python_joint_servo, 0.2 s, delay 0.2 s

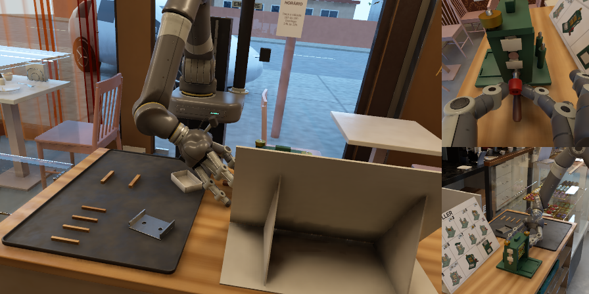R joints -6 39 -11 117 49 85 -79, 510 211 60, -8 86 -51, 99 0 -16, 16, tips 0 -21 175, 30 95 176, 0 18 177, -30 95 176. Torso joints 755. Base. Camera 1291 245 464, -91 -10 -39, -14 99 9
arm.servo_j([-0.109, 0.677, -0.193, 2.042, 0.855, 1.481, -1.382])
arm.gripper.move(0.016)
arm.move_thumb(0.000, -0.021, 0.175)
arm.move_index(0.030, 0.095, 0.176)
arm.move_middle(0.000, 0.018, 0.177)
arm.move_ring(-0.030, 0.095, 0.176)
torso.move(0.755)
base.move(0.000, 0.000, 0.000)

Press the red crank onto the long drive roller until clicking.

arm.servo_j([-0.143, 0.679, -0.208, 2.044, 0.879, 1.481, -1.382])
arm.gripper.move(0.001)
arm.move_thumb(0.000, 0.005, 0.162)
arm.move_middle(0.000, -0.022, 0.155)
